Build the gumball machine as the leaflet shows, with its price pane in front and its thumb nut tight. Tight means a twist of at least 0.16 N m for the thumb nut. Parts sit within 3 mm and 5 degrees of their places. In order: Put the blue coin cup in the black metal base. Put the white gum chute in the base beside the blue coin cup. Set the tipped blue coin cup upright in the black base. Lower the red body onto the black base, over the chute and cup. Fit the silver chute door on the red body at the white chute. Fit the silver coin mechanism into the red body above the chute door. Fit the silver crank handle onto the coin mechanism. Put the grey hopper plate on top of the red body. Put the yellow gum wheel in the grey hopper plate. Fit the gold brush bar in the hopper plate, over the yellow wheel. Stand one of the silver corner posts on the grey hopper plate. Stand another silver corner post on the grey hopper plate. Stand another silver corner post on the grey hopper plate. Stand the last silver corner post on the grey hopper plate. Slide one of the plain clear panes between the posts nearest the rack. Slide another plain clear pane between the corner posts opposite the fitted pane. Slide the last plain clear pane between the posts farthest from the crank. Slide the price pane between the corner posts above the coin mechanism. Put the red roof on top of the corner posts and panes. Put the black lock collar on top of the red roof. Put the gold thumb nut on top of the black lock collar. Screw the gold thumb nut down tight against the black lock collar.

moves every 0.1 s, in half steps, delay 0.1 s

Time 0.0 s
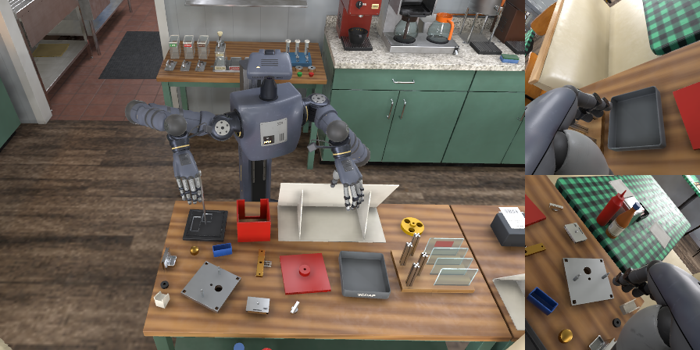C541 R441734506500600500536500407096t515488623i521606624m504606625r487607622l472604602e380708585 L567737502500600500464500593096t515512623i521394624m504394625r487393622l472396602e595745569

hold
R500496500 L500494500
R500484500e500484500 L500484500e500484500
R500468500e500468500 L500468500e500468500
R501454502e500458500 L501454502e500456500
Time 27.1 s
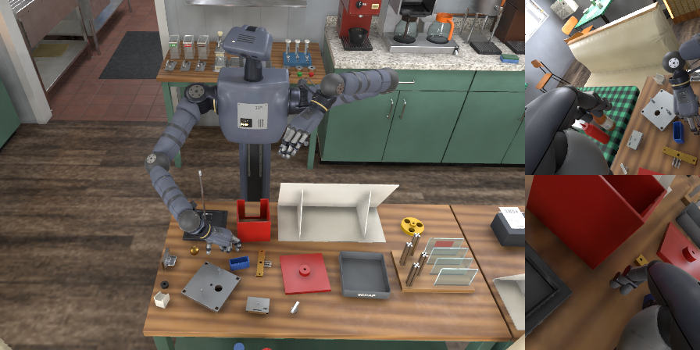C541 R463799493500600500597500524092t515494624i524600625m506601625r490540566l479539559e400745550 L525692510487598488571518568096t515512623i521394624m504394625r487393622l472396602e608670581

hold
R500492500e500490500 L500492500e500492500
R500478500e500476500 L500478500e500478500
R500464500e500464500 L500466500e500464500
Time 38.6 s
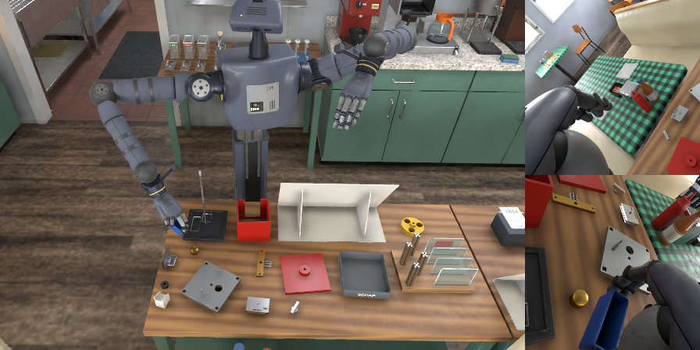C541 R423774502500600500571500430065t515509624i523589625m506589625r490543556l478542551e362675563 L560661505491598485549517585096t515512623i521394624m504394625r487393622l472396602e621638595

R500502528500526500500
R498504530500528500500
R500508536500532500500
R503512542500536500500
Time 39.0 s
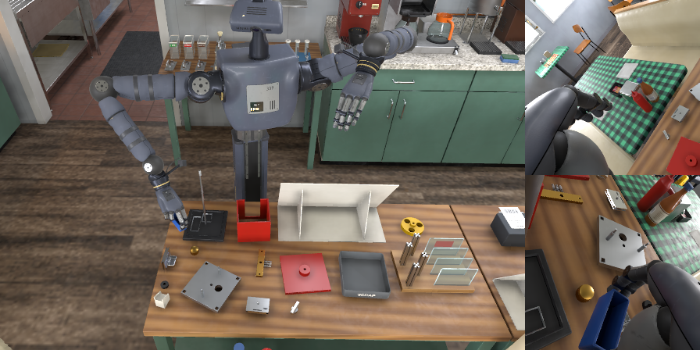C541 R423775509500600501555501417065t515509624i523589625m506589625r490543556l478542551e361674567 L560661505491598485549517585096t515512623i521394624m504394625r487393622l472396602e621638595

R504514540500536500500
R504516537500536500500
R506518536500538500500
R509522534500538500500
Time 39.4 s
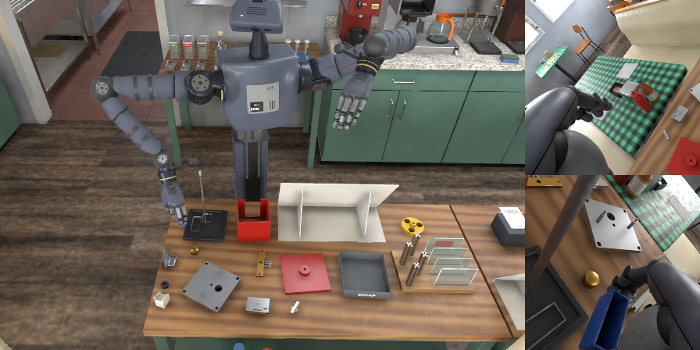C541 R423778518500600500530500405065t515509624i523589625m506589625r490543556l478542551e361677567 L560661505491598485549517585096t515512623i521394624m504394625r487393622l472396602e621638595

R524532530500536500500
R537542527500536500500
R539542520500530500500
R533532512501522502500e527560445
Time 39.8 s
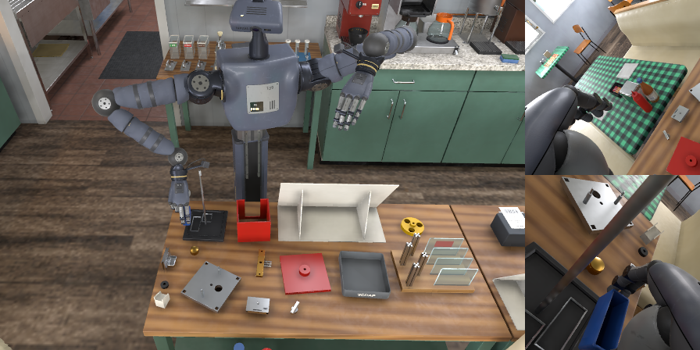C541 R429786524501600500503500400065t515509624i523589625m506589625r490543556l478542551e365690555 L560661505491598485549517585096t515512623i521394624m504394625r487393622l472396602e621638595

R521518507501512502500
hold
hold
R498500501t502518498
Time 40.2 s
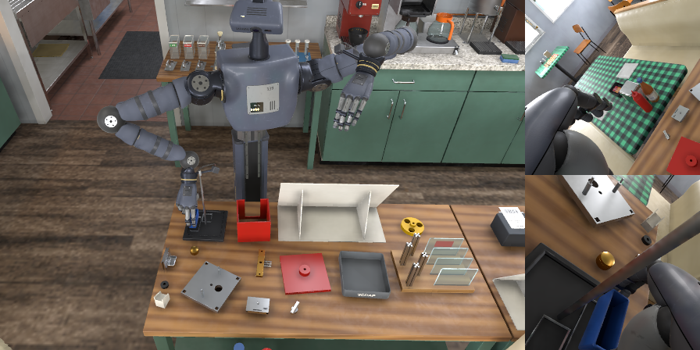C541 R433789525500600500495500400065t515509624i523589625m506589625r490543556l478542551e367695551 L560661505491598485549517585096t515512623i521394624m504394625r487393622l472396602e621639595

R500502500
R506510501
R512520498
R510520500
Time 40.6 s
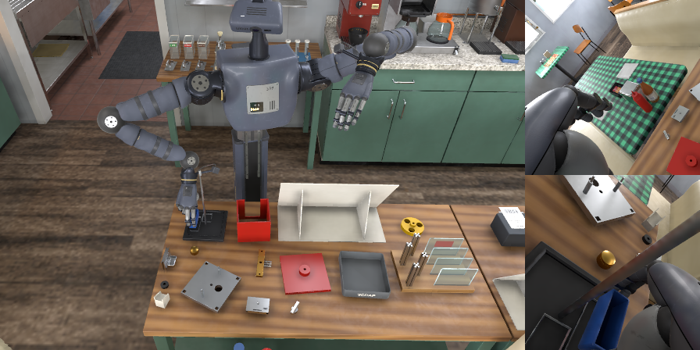C541 R434791526500600500495500400065t516509624i523589625m506589625r490543556l478542551e368697549 L560661505491598485549517585096t515512623i521394624m504394625r487393622l472396602e621639595

R504514502
R503512503
R501510502
R501508502
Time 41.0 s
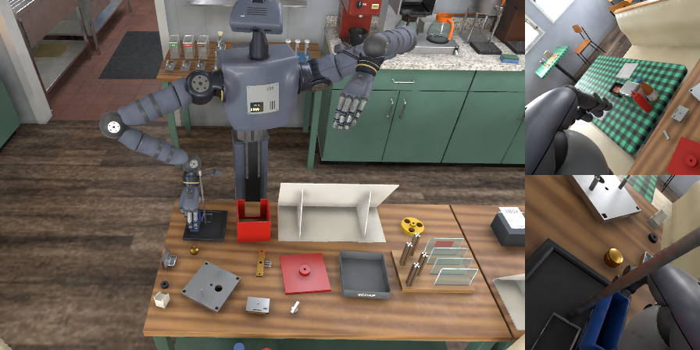C541 R435794526500600500495500400065t515509624i523588625m506588625r490543556l478542551e370699548 L560661505491598485549517585096t515512623i521394624m504394625r487393622l472396602e621639595

hold
hold
hold
Rt501515499i500493500m500492499
Rt500505500i500497500m500497500
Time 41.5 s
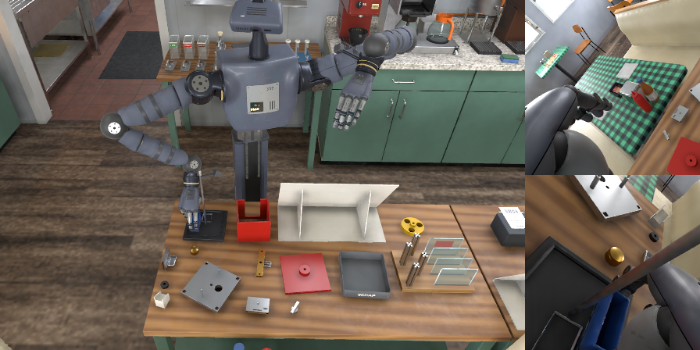C541 R435794526500600500495500400068t514507624i523589625m506589625r490543556l478542551e370699548 L560661505491598485549517585096t515512623i521394624m504394625r487393622l472396602e621639595

Rt500499500i500501500m500501500
Rt500498500i500502500m500502500
Rt500497500i500503500m500503500
Rt500496500i500504500m500504500
Rt500491500i500506500m500506500r500499502l500499501
Rt501493500i500503500m500503500r500498506l501498505
Rr500498505l500499504
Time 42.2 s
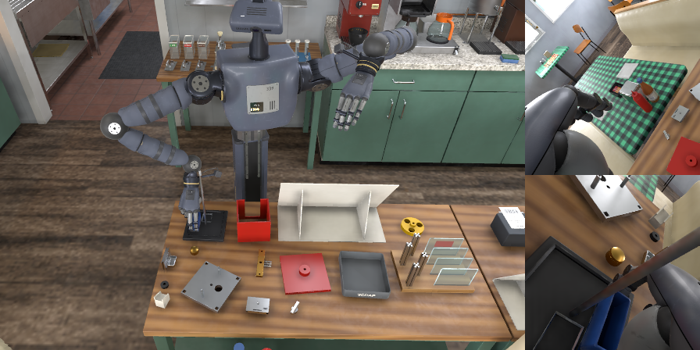C541 R435794526500600500496500400081t515499624i524595625m506595625r490542558l478541552e370700548 L560661505491598485549517585096t515512623i521394624m504394625r487393622l472396602e621639595

Rr500497504l500499503
Rr500499505l501498503
Rl501498503
hold
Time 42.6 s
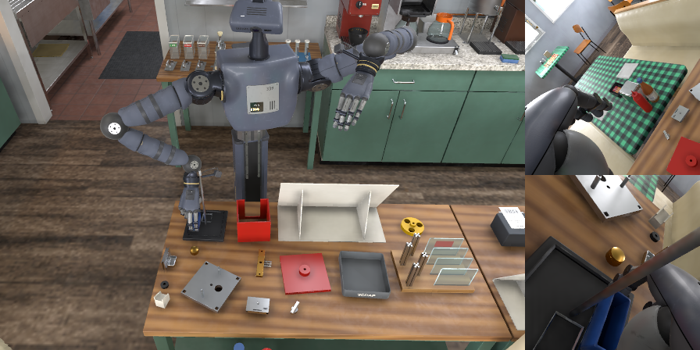C541 R435794526500600500496500400082t515498624i523595625m506595625r490540564l479538557e370700548 L560661505491598485549517585096t515512623i521394624m504394625r487393622l472396602e621639595

Rr500500502
Rr500500501l500501501
R500498500
R500482500
R499462498l500500501
R493444498498494501500
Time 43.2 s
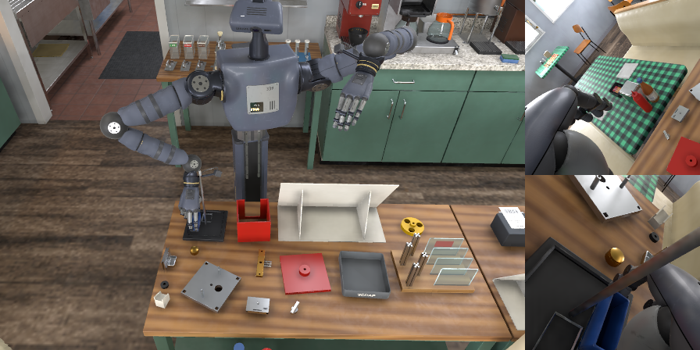C541 R435792526500600500496500400082t515498624i523595625m506595625r490540566l479539559e368697549 L560661504491598485549517585096t515512623i521394624m504394625r487393622l472396602e621639595

R488434497500486503500
R479440486499476506500
R469456474498468507500
R463470460499466506500
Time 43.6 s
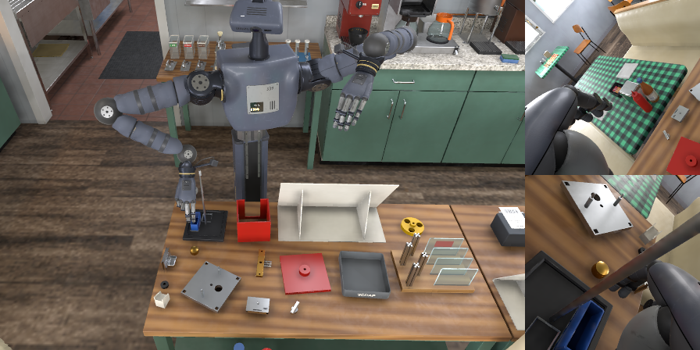C541 R431779523497600499509500400082t515498624i523595625m506595625r490540566l479539559e363684560 L560661505491598485549517585096t515512623i521394624m504394625r487393622l472396602e621639595

R462478449499464506500t500505500i500497500m500496500
R465482446498464507500t500512500i500489500m500489500
R470484450495466509500t500506500i500498500m500497500
R475486453493466511500i500499500m500498500
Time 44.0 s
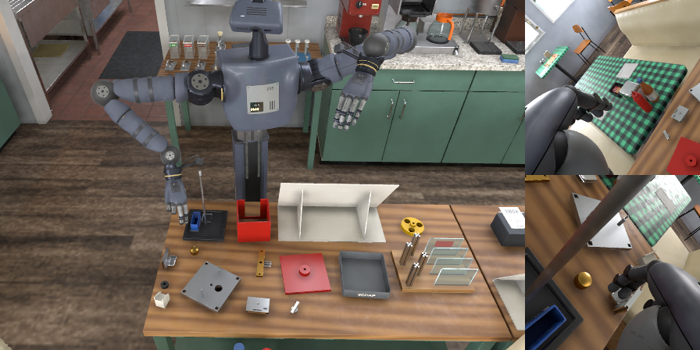C541 R423774513492600497536500407068t515505624i523588625m506588625r490540566l479539559e361677568 L560661505491598485549517585096t515512623i521394624m504394625r487393622l472396602e621639595

R477490455492466512500t500501500i500499500m500499500
R478492453489468512500t500508500i500494500m500494500r500500499l500501499
R481492451489468512500t500503500i500498500m500498500r500501500l500501500
R483494450492466512500t500503500i500499500m500499500
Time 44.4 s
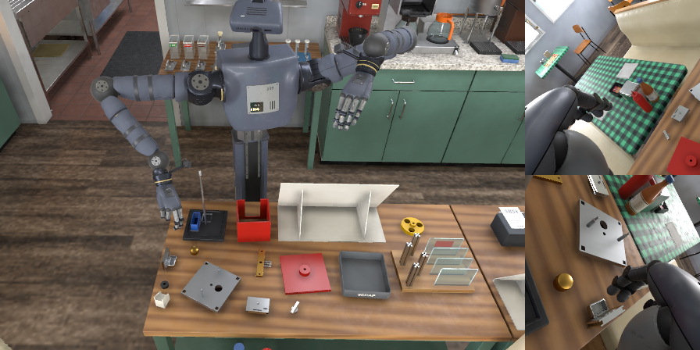C541 R418772502485598487558498419061t515510624i523586625m506585625r490540566l478539559e361676568 L560661505491598485549517585096t515512623i521394624m504394625r487393622l472396602e621639595

R483496447492466512500t499499500i500498500m500499500r500500501
R488498443489468512500
R492502439489468512500
R500506433487468513500
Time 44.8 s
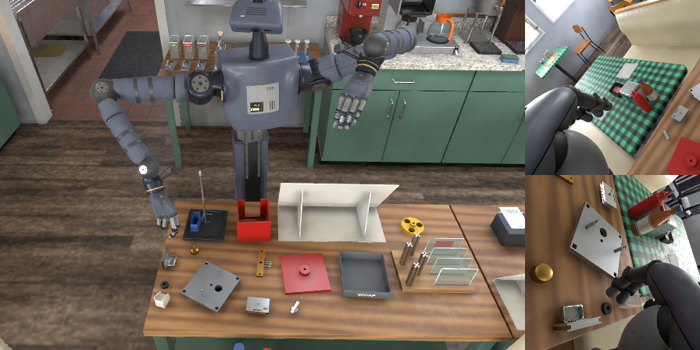C541 R415771489481595476577499436060t515510624i523584625m506584625r490540566l478540559e362678563 L560661505491598485549517585096t515512623i521394624m504394625r487393622l472396602e621639595

R506512424483468511500
R512516416482470509500
R518522414485472510500
R518520427486476508500e524540453
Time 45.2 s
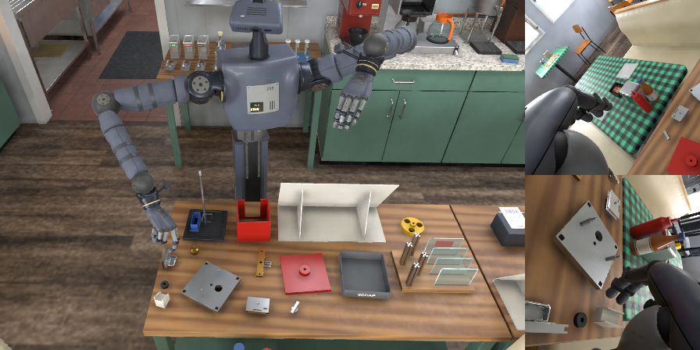C541 R416774471481590461590499455059t515510624i523584625m506584625r490540566l478540559e365689553 L560661505491598485549517585096t515512623i521394624m504394625r487393622l472396602e621639595

R516518449489484506500
R507510474494492502500
hold
hold
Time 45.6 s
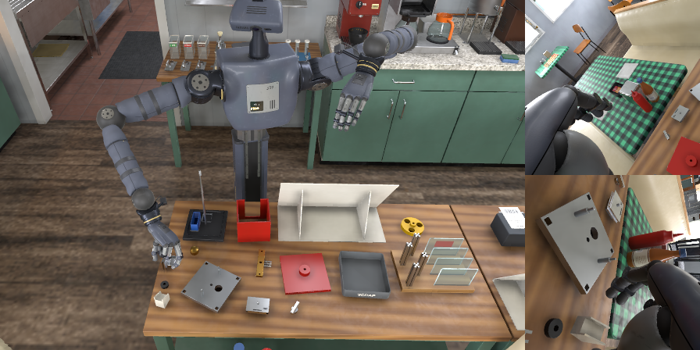C541 R419777461483587454594500465059t515510624i523584625m506584625r490540566l478540559e368693548 L560661504491598485549517585096t515512623i521394624m504394625r487393622l472396602e621638595

R501500502498500501500
hold
hold
R502510490500498500500t500503500i500497500m500497500
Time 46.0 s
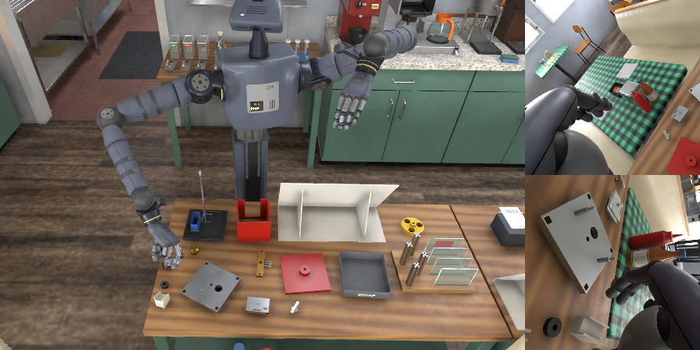C541 R419777461482587453594500465059t515510624i523584625m506584625r490540566l478540559e368693548 L560661505491598485549517585096t515512623i521394624m504394625r487393622l472396602e621638595

R501520479497496500500t500504500i500498500m500498500r500500499
R499534467494496502500t501509500i500496500m500496500r500500498l501500498
R497544458493494503500t500502500i500499500m500499500r500500499l501499500
R499548457491492502500t501508499i500495499m500495499r500500499l500500499
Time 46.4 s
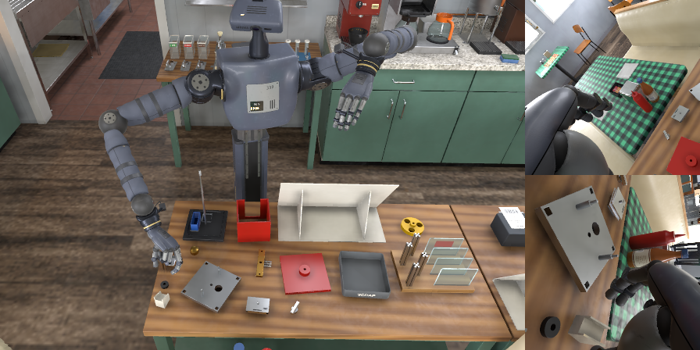C541 R419783456483585450595500468051t515515624i523581626m506581625r490540565l479540558e372699543 L560661505491598485549517585096t515512623i521394624m504394625r487393622l472396602e621638595

R500548459491494502500t500497500i501500500m500499500r500500501l500500501
R497550461494496502500l500500501
R495548465497496503500i500502500
R493540475m500501500
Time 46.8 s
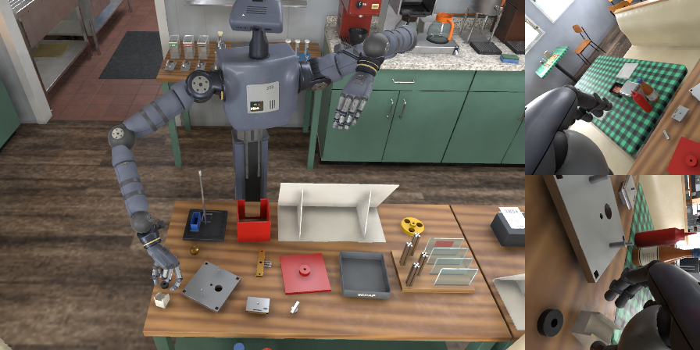C541 R419794447484583446596500472050t515514624i524580625m506579625r490540566l479539559e380713540 L560661505491598485549517585096t515512623i521394624m504394625r487393622l472396602e621638595

R492528483498500501500
R495514491
hold
hold
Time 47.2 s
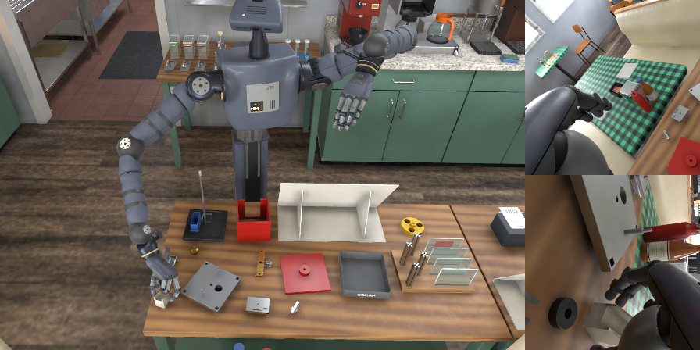C541 R418799443484582445596500472052t515513624i524580625m506580625r490540566l479539560e383718540 L560661505491598485549517585096t515512623i521394624m504394625r487393622l472396602e621638595

hold
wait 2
R500498497
R502498496t500505500i500496500m500496500
R503500497i500495500m500495500
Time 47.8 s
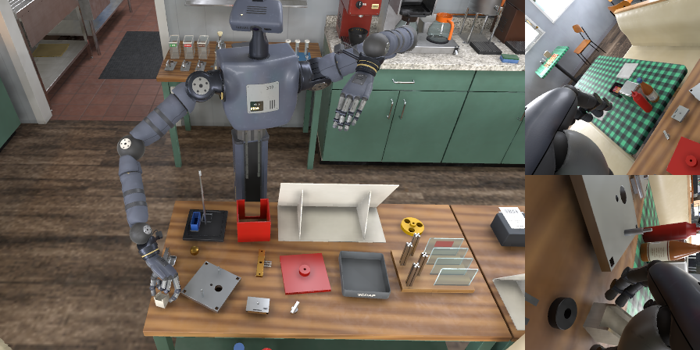C541 R418799443484582445596500472052t515513624i524580625m506580625r490540566l479539560e383717539 L560661505491598485549517585096t515512623i521394624m504394625r487393622l472396602e621638595

R502500499t500505500
Rt500504500i500496500m500495500
Rt500504500i500496500m500495500
Rt500504500i500496500
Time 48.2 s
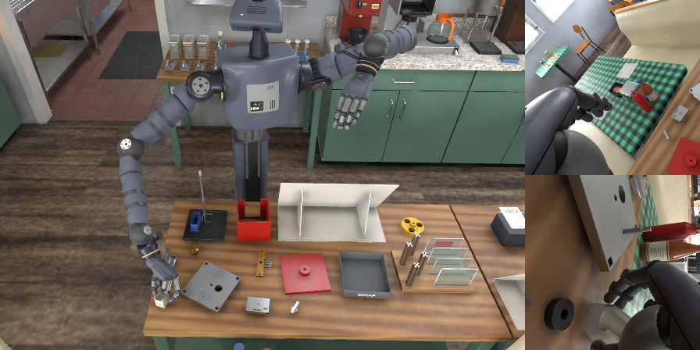C541 R418799443484582445596500472040t515519624i524574625m506574625r490540566l479539560e383718539 L560661505491598485549517585096t515512623i521394624m504394625r487393622l472396602e621638595

Rt500504500i500496500m500495500
Rt500504500i500496500m500495500
Rt500504500i500496500
Rt500504500i500496500m500495500
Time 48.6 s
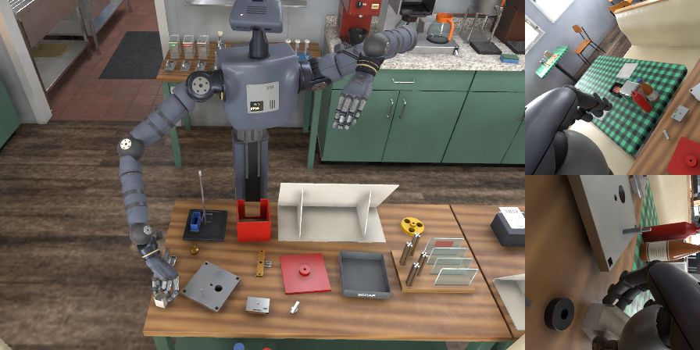C541 R418799443484582445596500472031t515523625i524569625m506568625r490540566l479539560e383718539 L560661505491598485549517585096t515512623i521394624m504394625r487393622l472396602e621638595

Rt500499500i500496500m500501500
Rt500504499i500499500m500498499
Rt500510497i500498499m500496498r500500498l500500498
Rt501517496i499496499m500493498r500500497
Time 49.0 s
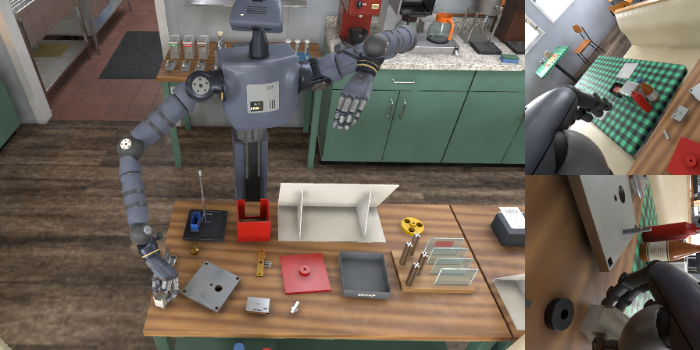C541 R418799443484582445596500472029t515524624i524568625m506568625r490540566l479539559e383718539 L560661505491598485549517585096t515512623i521394624m504394625r487393622l472396602e621638595

Ri499495499l501500497
Rt501514497i499494499r500500497l501501497
Rt501513497i499493498m499492497r500500497
Rl500500498e500518510
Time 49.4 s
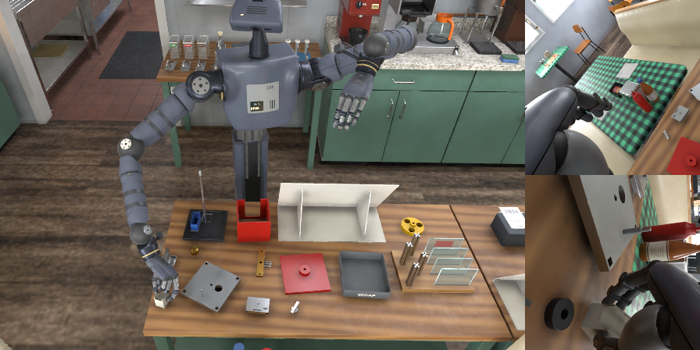C541 R418799443484582445596500472028t516526624i523568625m506568625r490540562l479540556e383718539 L560661505491598485549517585096t515512623i521394624m504394625r487393622l472396602e621638595

Rr500500497l500500498e504530517
Re508532519
Rm500493498r500501497l500501498e512532518
Re512532518
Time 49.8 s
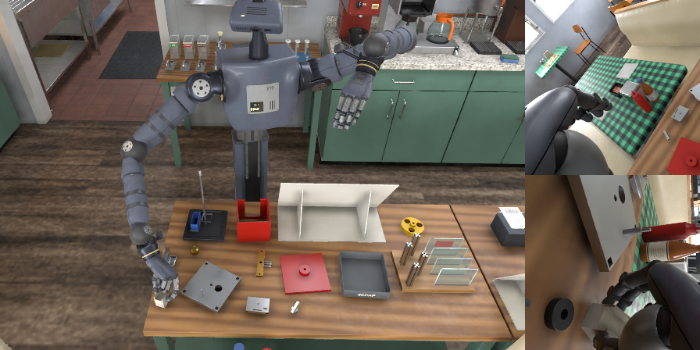C541 R418799443484582445596500472027t516525624i523568625m506567625r490540559l479540553e385724543 L560661505491598485549517585096t515512623i521394624m504394625r487393622l472396602e621638595

Re515534519
Rt500513497r500501498l500501498e519536518
Re524536517
Re527538517
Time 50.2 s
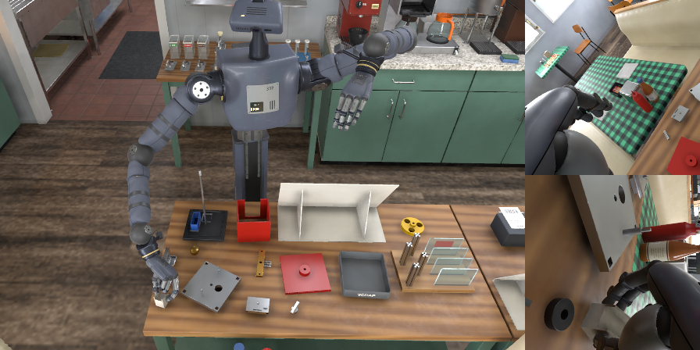C541 R418799443484582445596500472027t515525624i523568625m506567625r490541557l478541551e389732547 L560661505491598485549517585096t515512623i521394624m504394625r487393622l472396602e621638595

Rr500502499e531538516
Re534538514
Re538538513
Re543536509
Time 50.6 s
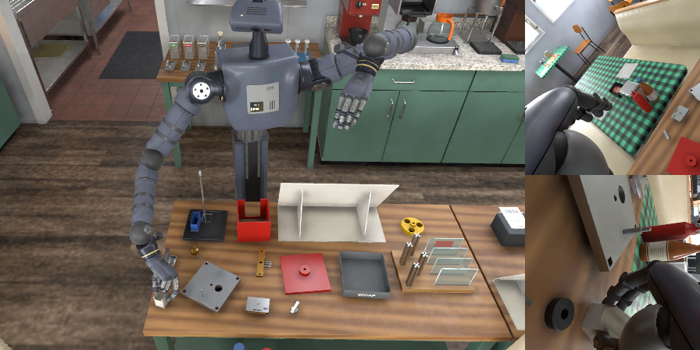C541 R418799443484582445596500472027t515525624i523568625m506567625r490543556l478542551e397741550 L560661505491598485549517585096t515512623i521394624m504394625r487393622l472396602e621638595

R500492500e535528508
R498472501
R498446507
R498426520
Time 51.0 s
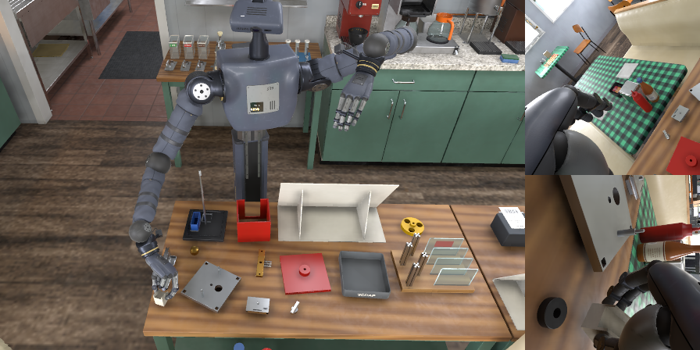C541 R418792443484582445596500472027t515525624i523568625m506567625r490543556l478542551e399743552 L560661504491598485549517585096t515512623i521394624m504394625r487393622l472396602e621639595

R497426541500496500500
R491442569
R485462587500496500500e456490579
R484476595500494500500
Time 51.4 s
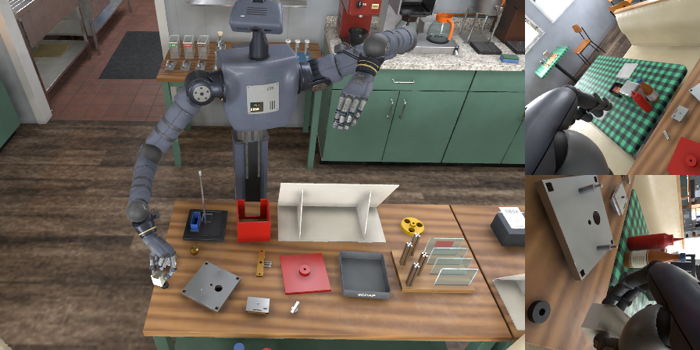C541 R416779457485582445597501474027t515525624i523568625m506567625r490543556l478542551e388740565 L560661505491598485549517585096t515512623i521394624m504394625r487393622l472396602e621638595

R482484596
R485488594502496499500
R489492591502494499500
R495498593500494500500e494490589
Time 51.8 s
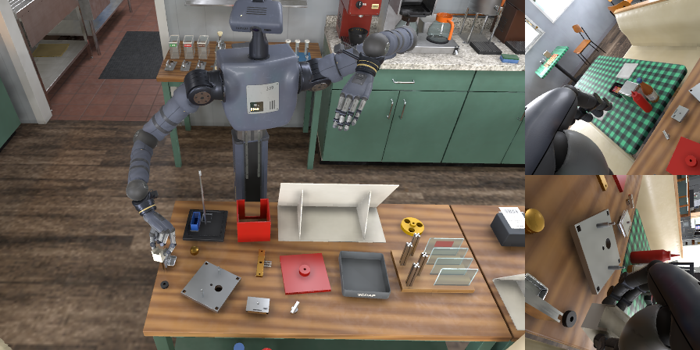C541 R413776478487582444598500478027t515525624i523568625m506567625r490543556l478542551e382737585 L560661505491598485549517585096t515512623i521394624m504394625r487393622l472396602e621638595

R501502597500494500500
R503506600502494499500
R504508602502494499500
R507510602500492500500
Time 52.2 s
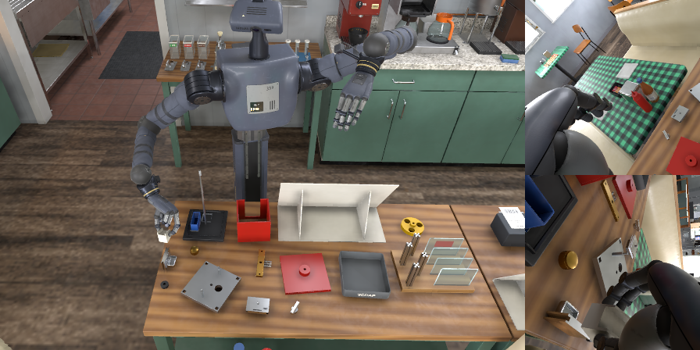C541 R414777500490582444598500483027t515525624i523568625m506567625r490543556l478542551e384734606 L560661505491598485549517585096t515512623i521394624m504394625r487393622l472396602e621638595

R510506602500492500500e536484596
R510502602500494500500
R514500601500492500500e544472593
R525504595502492499500e566488586
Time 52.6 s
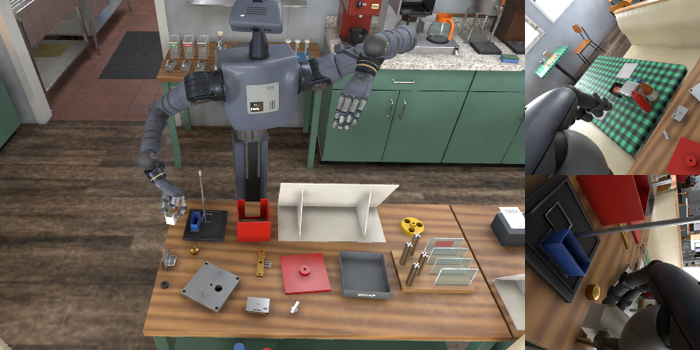C541 R416778522493582443599500489027t515525624i523568625m506567625r490543556l478542551e392728628 L560661505491598485549517585096t515512623i521394624m504394625r487393622l472396602e621638595

R539506587502492499500e585500578
R553506578501492502500
R568506559501492502500e554484549
R582506526502492499500
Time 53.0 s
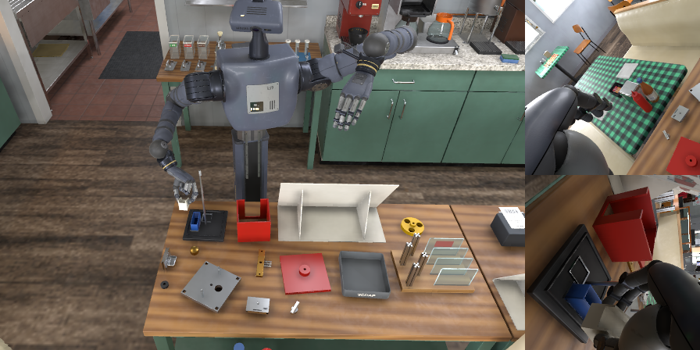C541 R428779539496582443600501494027t515525624i523568625m506567625r490543556l478542551e408726642 L560661505491598485549517585096t515512623i521394624m504394625r487393622l472396602e621638595

R586514498502494499500
R575532481502496499500e496528475
R555546479502496499500e470520465
R525552490e467510472
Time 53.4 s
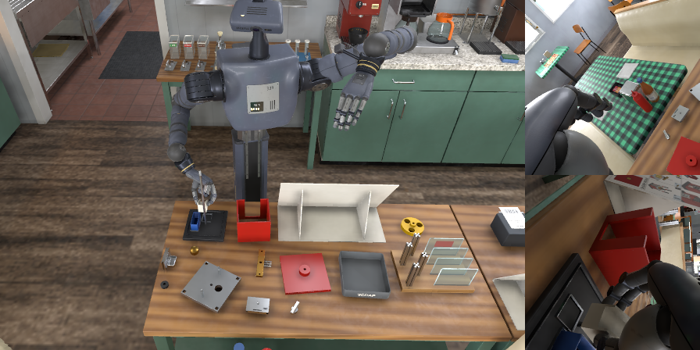C541 R444785537499582443600500498027t515525624i523568625m506567625r490543556l478542551e409731638 L560661505491598485549517585096t515512623i521394624m504394625r487393622l472396602e621638595

R505544496
R500522500
hold
hold
